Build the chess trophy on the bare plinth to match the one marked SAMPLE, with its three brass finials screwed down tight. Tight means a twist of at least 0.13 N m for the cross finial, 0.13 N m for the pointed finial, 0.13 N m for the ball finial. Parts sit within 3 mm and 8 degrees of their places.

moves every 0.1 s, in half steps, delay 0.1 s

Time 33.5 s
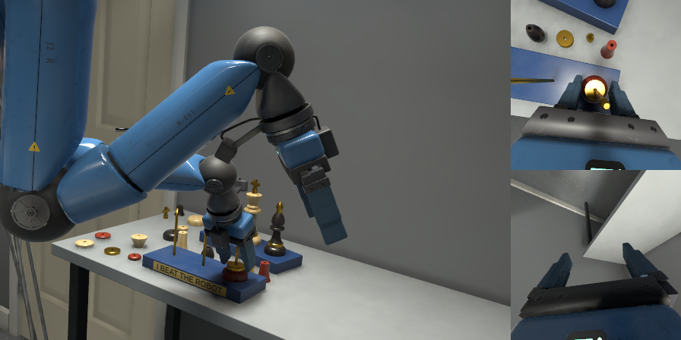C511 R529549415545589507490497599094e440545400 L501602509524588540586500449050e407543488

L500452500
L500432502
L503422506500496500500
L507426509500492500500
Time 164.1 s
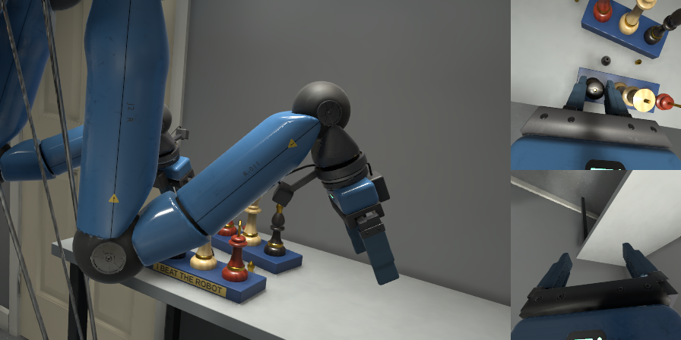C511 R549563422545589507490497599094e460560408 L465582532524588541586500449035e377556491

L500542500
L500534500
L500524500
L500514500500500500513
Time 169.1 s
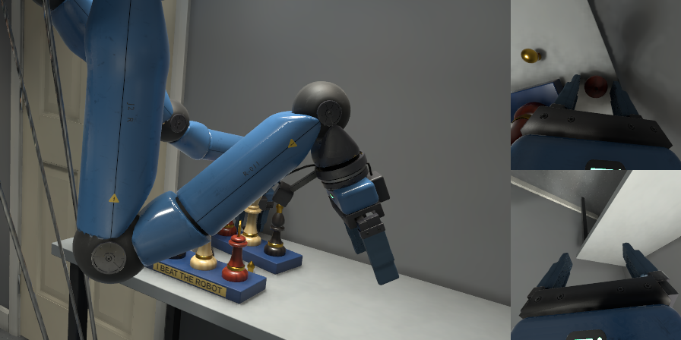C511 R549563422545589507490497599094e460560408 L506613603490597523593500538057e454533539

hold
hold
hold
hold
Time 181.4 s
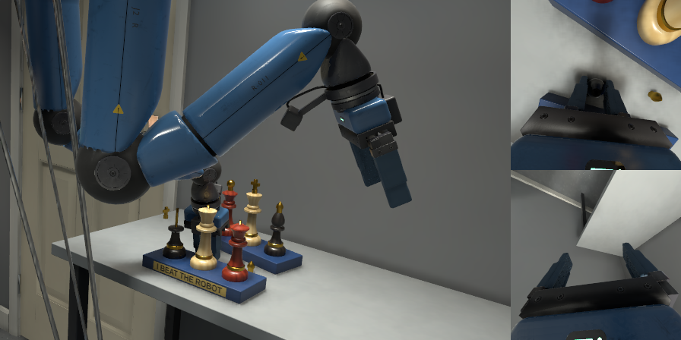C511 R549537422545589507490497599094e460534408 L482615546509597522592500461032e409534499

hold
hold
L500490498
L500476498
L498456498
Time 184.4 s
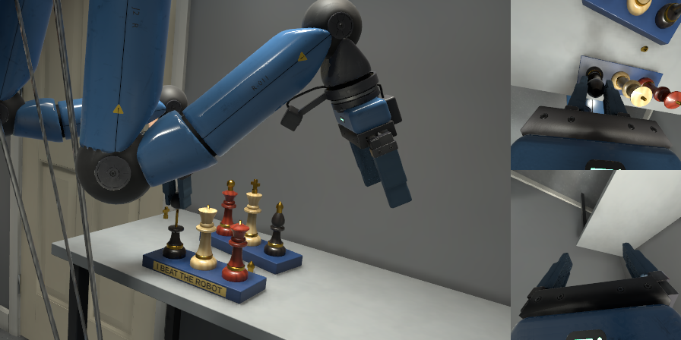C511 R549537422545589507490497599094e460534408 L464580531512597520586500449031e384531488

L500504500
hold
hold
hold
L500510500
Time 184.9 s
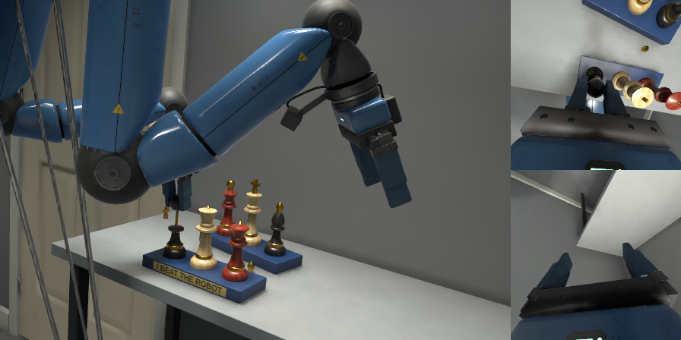C511 R549537422545589507490497599094e460534408 L464581531512597520586500449031e384531488

L500522500
L500534500
L500542498
L500534500
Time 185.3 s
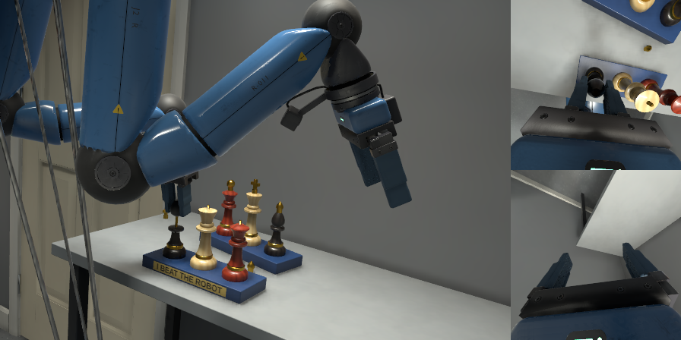C511 R549537422545589507490497599094e460534408 L465585531512597520586500449031e384531488

L500520500500500500514
L500508500
hold
hold
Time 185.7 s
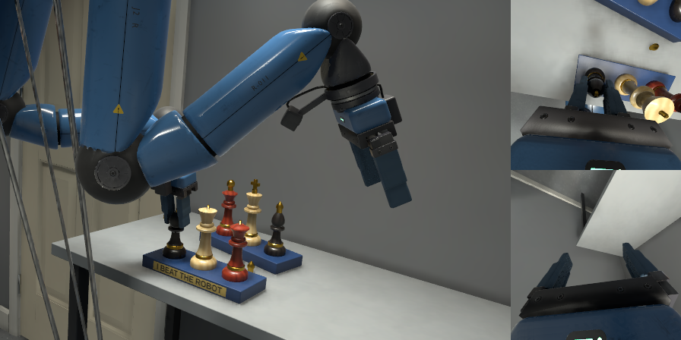C511 R549537422545589507490497599094e460534408 L465590531512597520586500449032e383531488

hold
hold
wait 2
L500488500
L500474500
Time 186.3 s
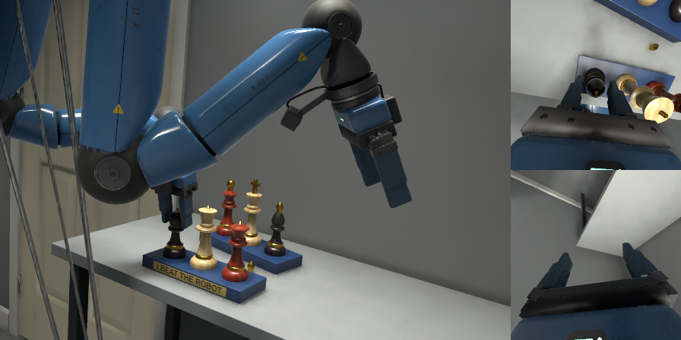C511 R549537422545589507490497599094e460534408 L465590531512597520586500449045e383531488

L500464500500498500500
L500460502500494500500
L505468509500486500500
L510482517498478502500
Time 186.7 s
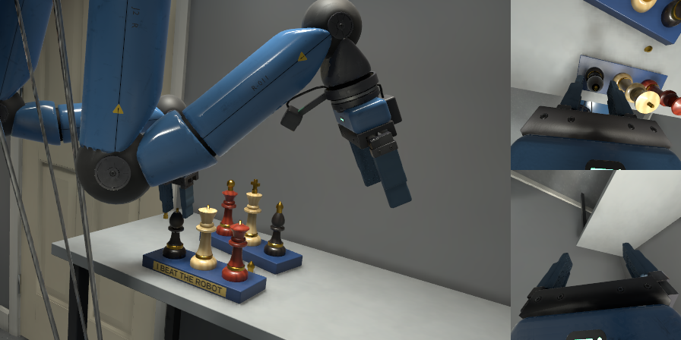C511 R549537422545589507490497599094e460534408 L465582531512597521588500452045e385531489

L515492520496470503500
L517496522496466501500
L517500520498464500500
L517502520498462502500
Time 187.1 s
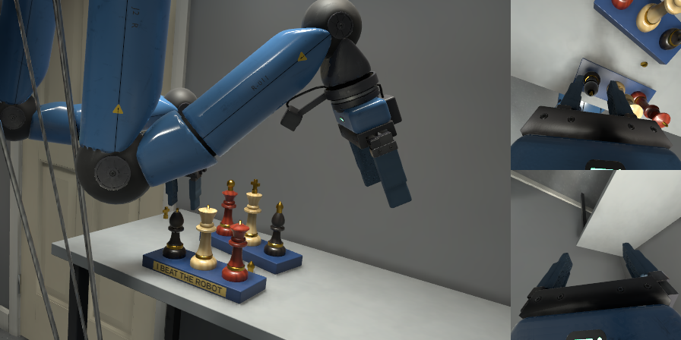C511 R549537422545589507490497599094e460534408 L468581536506598521596500473045e393533492

L517504518496462501500
L517504518496462501500
L516504516496464501500
L518506514498464500500
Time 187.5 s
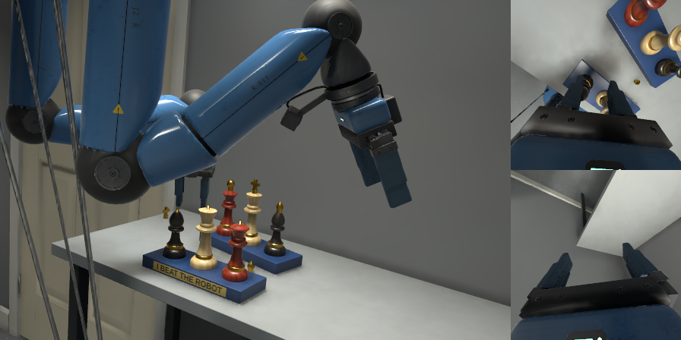C511 R549537422545589507490497599094e460534408 L472582540499598519600500502045e401534495

L518506514498462500500
L518506512496464499488
L519508509496464499500
L519508509498462498500
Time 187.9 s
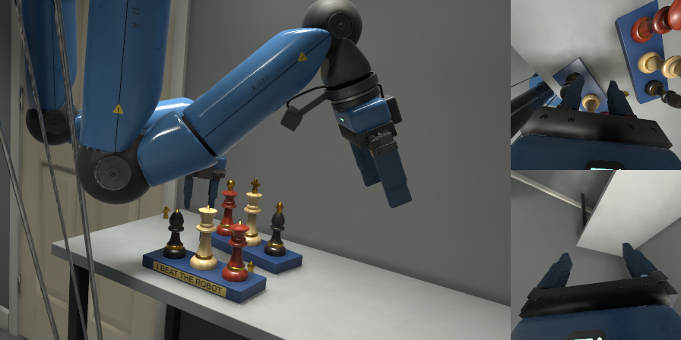C511 R549537422545589507490497599094e460534408 L475583542496599516596500527045e406534498

L519508507498462498500
L519508505498464498500
L519508505498464498500
L521508505498464498500
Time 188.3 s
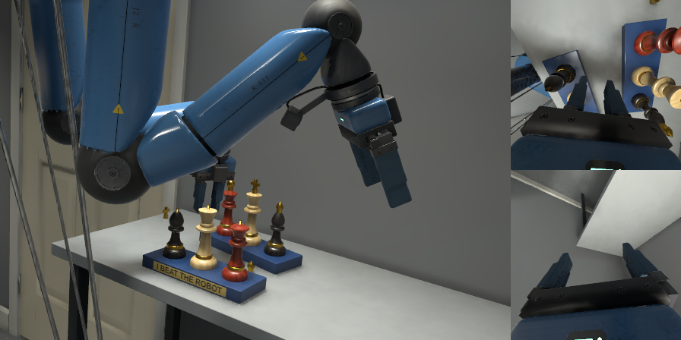C511 R549537422545589507490497599094e460534408 L480585544492599512583500556033e414533502

L521510503498462498500
L520510501497462496500
L520510499497464496500
L520510499497464496500
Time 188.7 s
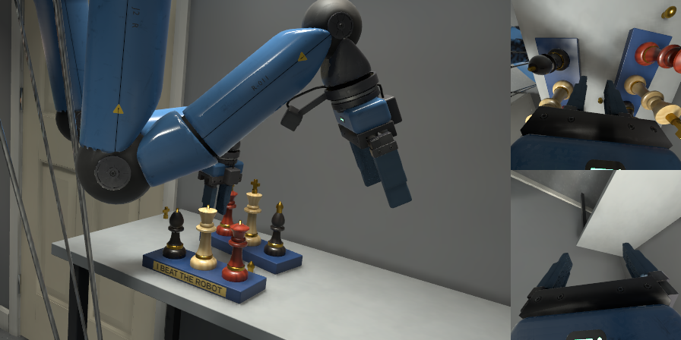C511 R549537422545589507490497599094e460534408 L484587545491599508566500575033e418533504

L522512499497464496500
L524512497497462496500
L522512495500462498500
L522510495500464498500
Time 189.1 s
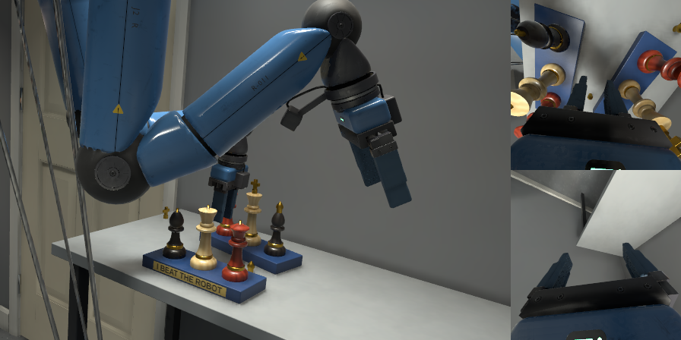C511 R549537422545589507490497599094e460534408 L490590544492600503538500592033e423531506

L521512493499464496500
L523512493499462496500
L523512493499462496500
L523514491499464496500
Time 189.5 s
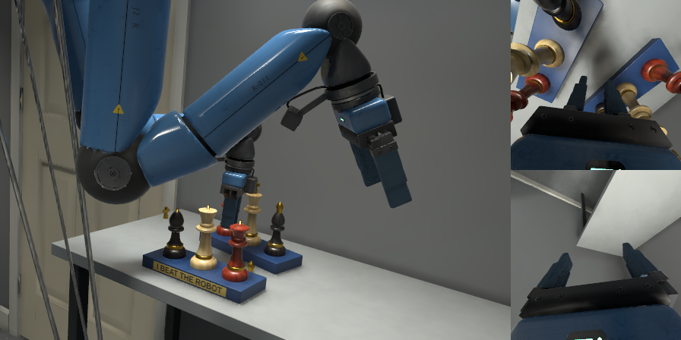C511 R549537422545589507490497599094e460534408 L495593543493600501511500599033e427531508

L523516489499464496500
L525514489499464496500
L522514487499464496500
L522516485501462496500
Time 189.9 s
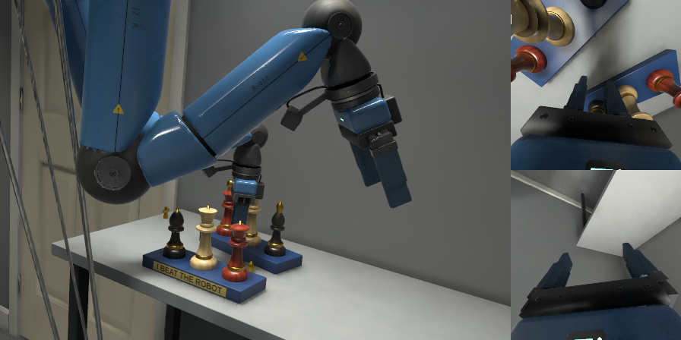C511 R549537422545589507490497599094e460534408 L499596541496600499486500599033e429530508

L524518485501462496500
L524518485501464496500
L522518485502466498500
L518520485502468498500
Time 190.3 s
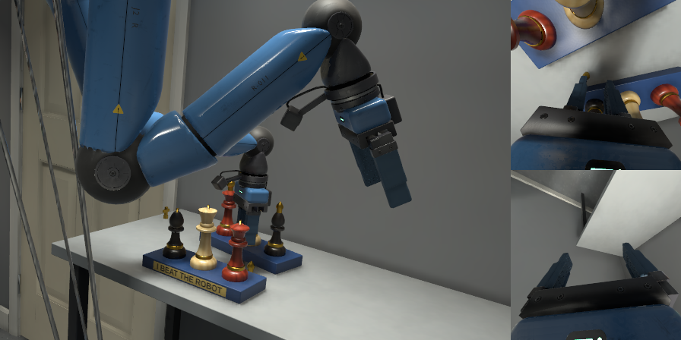C511 R549537422545589507490497599094e460534408 L505600537499600500459500591033e432529508

L516520488502474498500
L513520490500480498500
L507518493500490498500
L501516496500496498500
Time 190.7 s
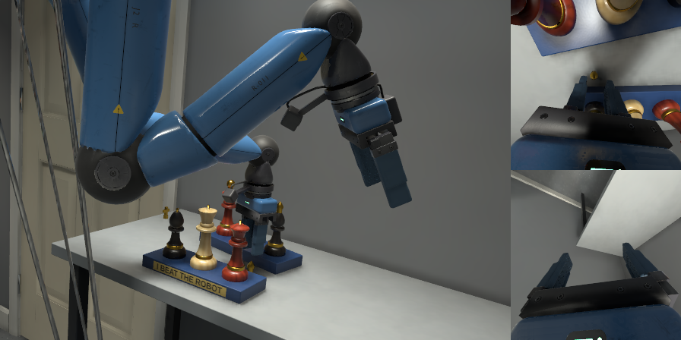C511 R549537422545589507490497599094e460534408 L508605534500600500440500580033e435528508

L500510500
L500502500500500500500
hold
hold
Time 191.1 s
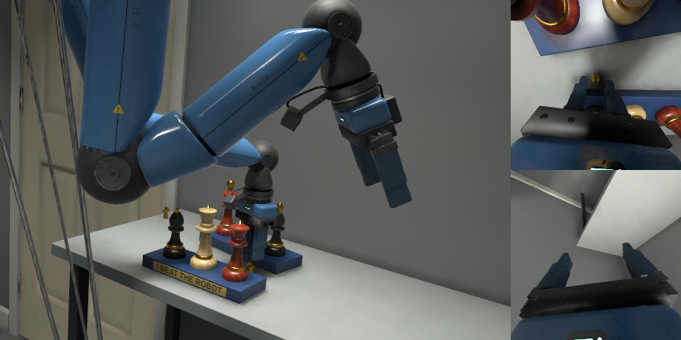C511 R549537422545589507490497599094e460534408 L508607534500600500439500579033e435528508

L500510500
L500520500
L500528500
L500532500
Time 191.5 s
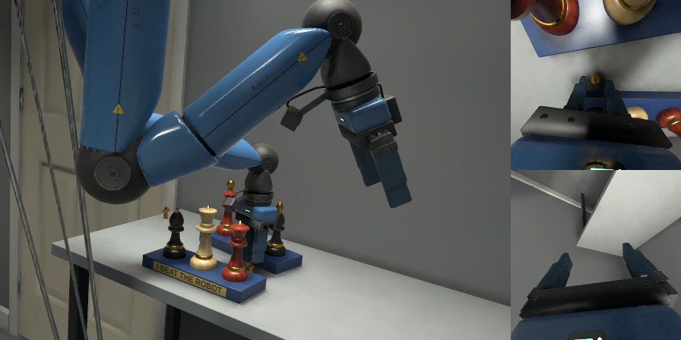C511 R549537422545589507490497599094e460534408 L509610534500600500439500580033e437527509

L500528500
L500518500500500500467
L500508500
L500504500
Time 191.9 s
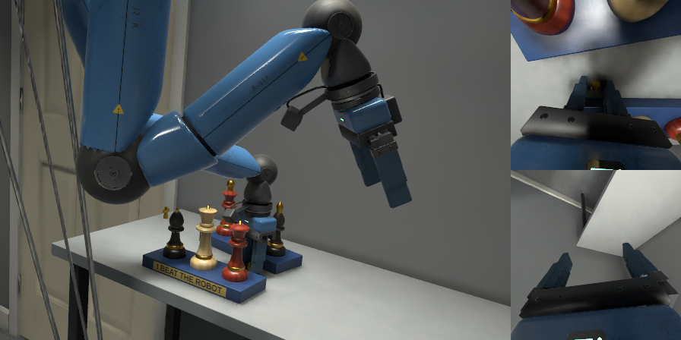C511 R549537422545589507490497599094e460534408 L509615534500600500439500580033e439527509

hold
hold
hold
hold
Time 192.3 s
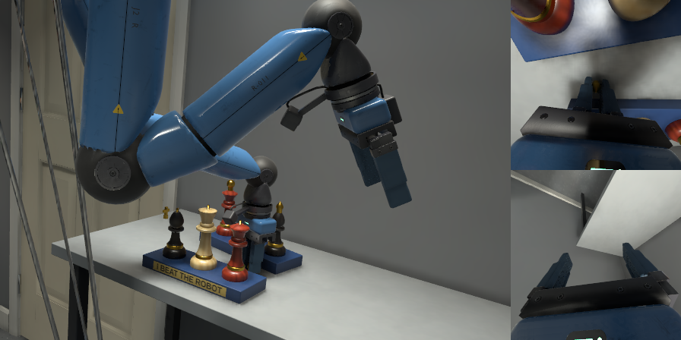C511 R549537422545589507490497599094e460534408 L509616534500600500439500580017e439526509

hold
hold
L500488500
L500472500
L500450498
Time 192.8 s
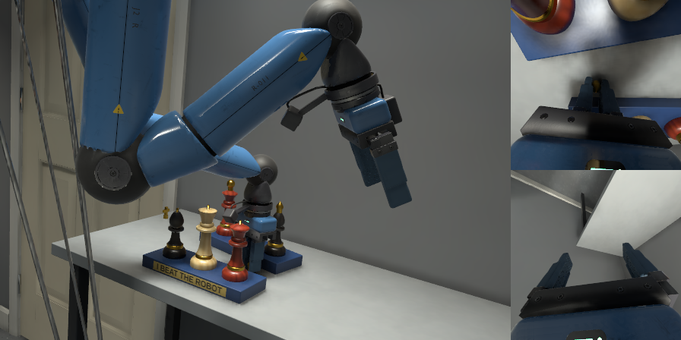C511 R549537422545589507490497599094e460534408 L509613534500600500439500580017e438527509

L498428498
L490412499500498500500
L480404499500494500500
L461406495500490502500
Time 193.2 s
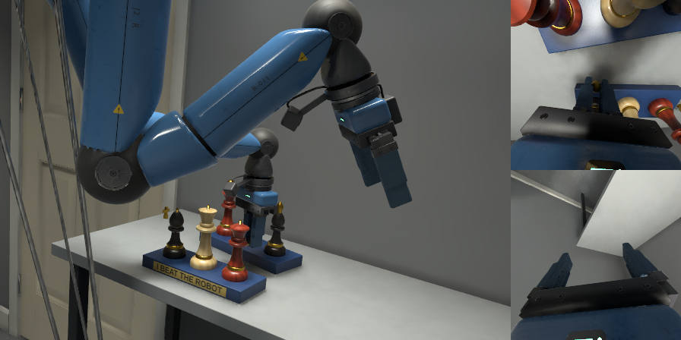C511 R549537422545589507490497599094e460534408 L507597534501600500438500579017e433529507

L441414494500486502500
L425428494498482502500
L414442494498480502500
L406456491500478502500
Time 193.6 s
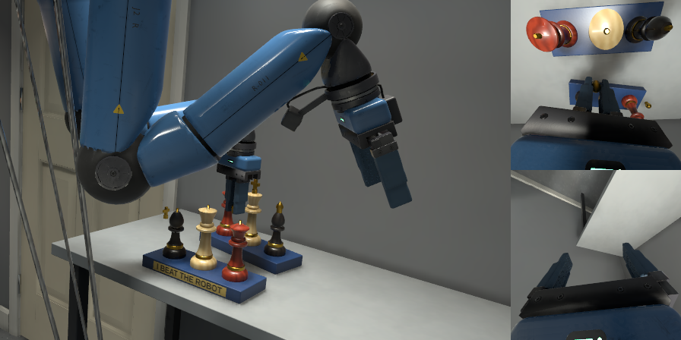C511 R549537422545589507490497599094e460534408 L491578532501600500428500570017e418533503

L400468492500474502500
L402484491500476500500
L412498492500478500500
L430510493500482502500
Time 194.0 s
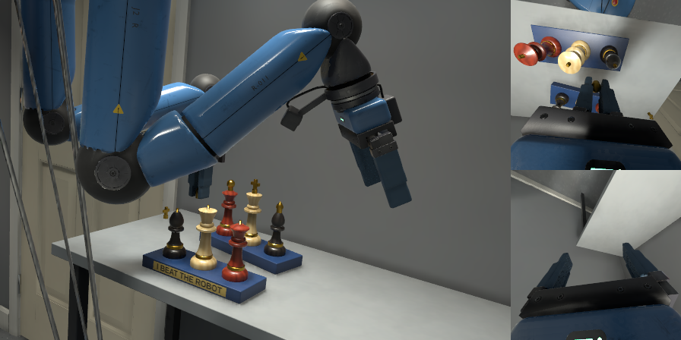C511 R549537422545589507490497599094e460534408 L471574531501600501417501556017e401534495

L451520497500488502500
L473522498500494502500
L492518499
L500512500
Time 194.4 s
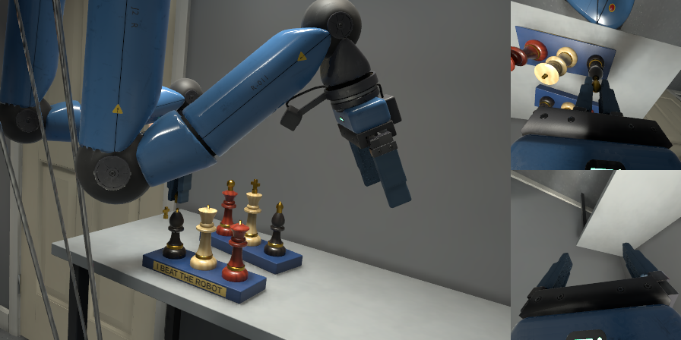C511 R549537422545589507490497599094e460534408 L464578530500600501414500551017e395533492

hold
L500500500
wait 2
L500504500
L500506500
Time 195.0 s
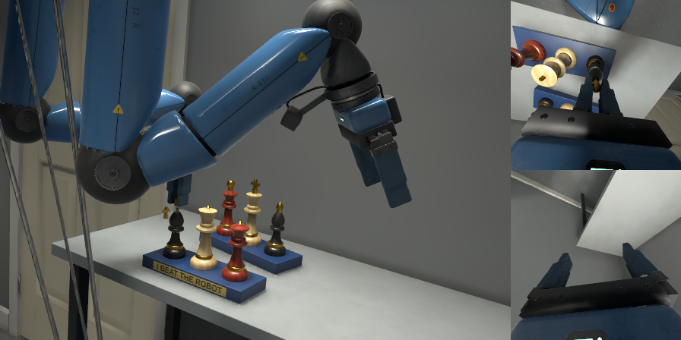C511 R549537422545589507490497599094e460534408 L464579530500600501414500551017e395533492

L500508500
L500508500
L500506498
L500504498
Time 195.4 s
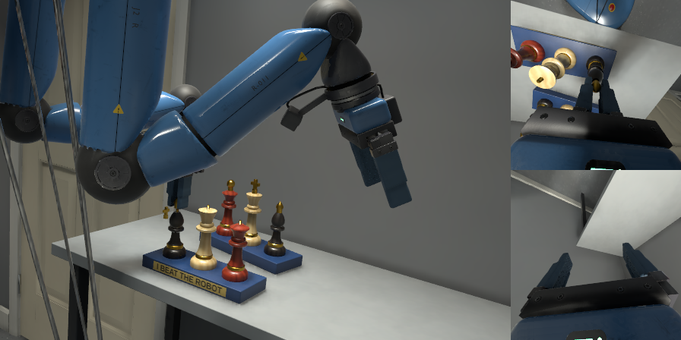C511 R549537422545589507490497599094e460534408 L464581530500600501414500551017e395533492

hold
hold
L500500500
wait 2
L500502500
